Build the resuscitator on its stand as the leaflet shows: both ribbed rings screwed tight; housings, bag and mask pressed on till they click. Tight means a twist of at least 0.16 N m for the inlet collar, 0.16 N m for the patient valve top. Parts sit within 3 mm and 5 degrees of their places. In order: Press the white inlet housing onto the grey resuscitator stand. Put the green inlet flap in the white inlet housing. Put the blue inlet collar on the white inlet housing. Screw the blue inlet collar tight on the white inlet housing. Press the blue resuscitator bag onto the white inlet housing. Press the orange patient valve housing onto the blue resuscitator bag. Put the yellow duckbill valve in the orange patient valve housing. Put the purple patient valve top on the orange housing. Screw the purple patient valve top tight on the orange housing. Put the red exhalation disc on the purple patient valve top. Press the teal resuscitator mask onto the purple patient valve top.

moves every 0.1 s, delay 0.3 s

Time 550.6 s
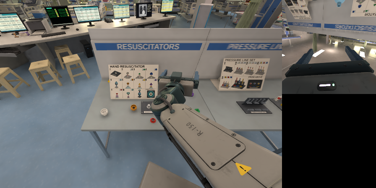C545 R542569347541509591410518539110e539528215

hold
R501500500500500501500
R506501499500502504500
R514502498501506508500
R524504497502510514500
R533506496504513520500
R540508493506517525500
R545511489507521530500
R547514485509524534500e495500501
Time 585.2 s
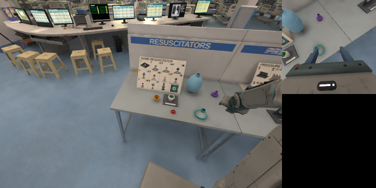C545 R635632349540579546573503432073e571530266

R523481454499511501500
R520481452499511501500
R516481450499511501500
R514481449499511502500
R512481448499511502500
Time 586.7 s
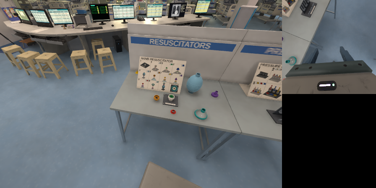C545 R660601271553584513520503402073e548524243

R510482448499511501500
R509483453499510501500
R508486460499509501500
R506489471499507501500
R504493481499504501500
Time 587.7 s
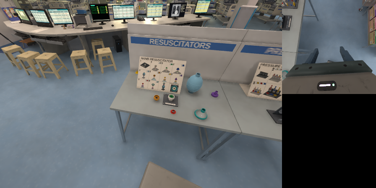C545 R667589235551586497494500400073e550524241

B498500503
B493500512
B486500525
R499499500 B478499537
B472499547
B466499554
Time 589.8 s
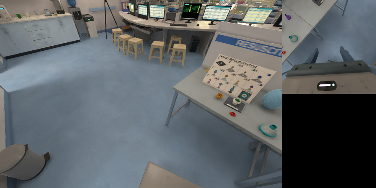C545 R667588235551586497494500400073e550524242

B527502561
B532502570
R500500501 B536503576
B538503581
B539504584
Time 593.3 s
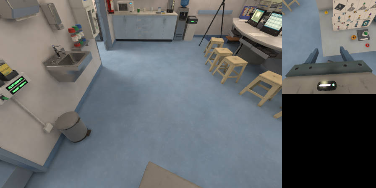C545 R667589235551586497494500400073e551524243

B515500502
hold
B503500499
B507500496
B513500492
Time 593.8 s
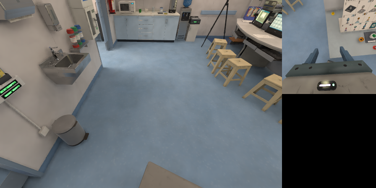C545 R667589235551586497494500400073e550524241

B518500486
B523499480
B528499476
R501500500 B533499473
B537499470
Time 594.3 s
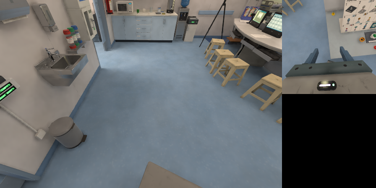C545 R667588235551586497494500400073e550524243

B541498465
B546498461
B550498459
B554497457
B558497453
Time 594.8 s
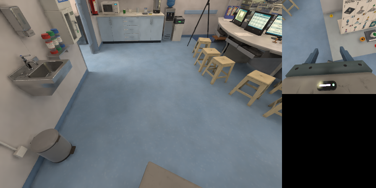C545 R667588235551586497494500400073e551524244

B561497452
B564497451
B567496447
B570496445
B572496444
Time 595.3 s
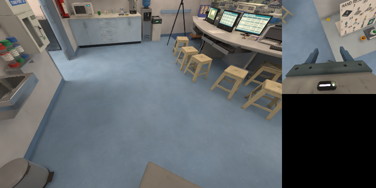C545 R667588234551586497494500400073e551524244

B573496444
B575495441
B576495441
B577495441
B578495441
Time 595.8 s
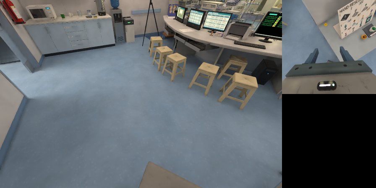C545 R667588234551586497494500400073e552524245

R500500499 B578495440
B578495440
B577495441
B577495441
B575495442
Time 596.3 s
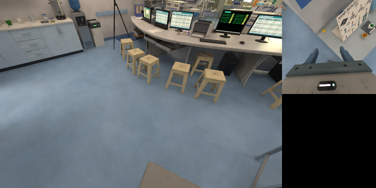C545 R667588234551586497494500400073e552524244

B574495443
B572496445
B570496447
B567496448
B565496450
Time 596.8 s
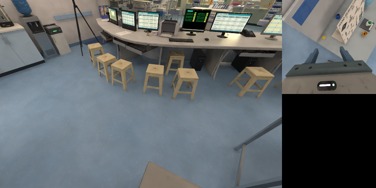C545 R667588234551586497494500400073e550524241

B562497454
B559497457
R500500500 B555497459
B551498462
B547498467
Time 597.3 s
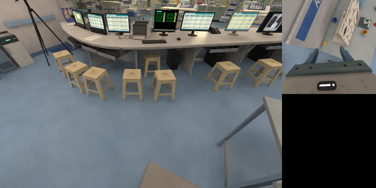C545 R667588234551586497494500400073e551524244

B543498470
B538499472
B534499477
B529499481
R500500500 B524499484
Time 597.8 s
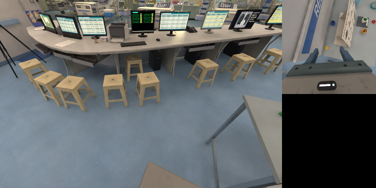C545 R667588234551586497494500400073e551524243

R500500500 B519500489
B515500492
B510500494
R500500500
hold
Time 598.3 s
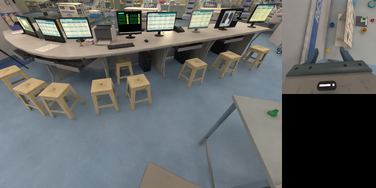C545 R667589235551586497494500400073e550524242

hold
hold
hold
R506504498500500500495 B500500500
R513509496
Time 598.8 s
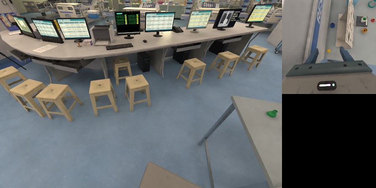C545 R667589235551586497494500400073e550524241

R525518493500501499500
R534525490
R541529488500501498500
R543529487500501498500
R543529487500502498500
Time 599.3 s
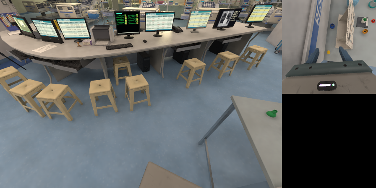C545 R675594233552586497494500400068e560525241

R543530487500502498500
R543531488500501497500
R542531488499501497500
R540532488
R539533489500501498500
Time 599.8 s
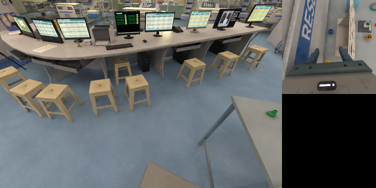C545 R699611225554584495491500400068e585531240

R536536490500502498500
R534538492500502497500
R531540494
R529542494500501498500
R526545494500501498500
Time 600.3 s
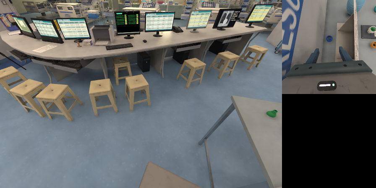C545 R717628220556582493489500401068e606543238

R524547496500501497500
R523548496500502497500
R521547497
R519542498499501498500
R516535498
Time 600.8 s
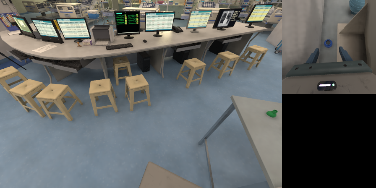C545 R731651217559580492487500401068e623559235

R511524499
R507515500500501499500
R503506500
hold
hold
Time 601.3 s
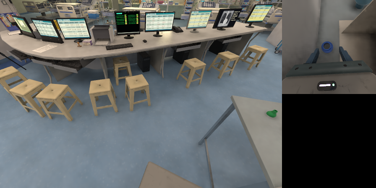C545 R739670216560579491485500401068e632573234

hold
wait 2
R502504499
R506510499
R510517499
R513519498
